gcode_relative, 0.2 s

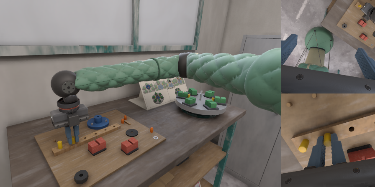R 702 -261 42, 0 0 -100, -40 -91 0, 13. L 638 -24 532, 0 0 -100, 0 -100 0, 110. Camera 272 71 401, 42 -84 -33, -89 -46 4

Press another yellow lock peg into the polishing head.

T1 G91 G1 X-1.0 Y-2.0 Z13.6 A0.0 B0.0 C0.0 S6.5
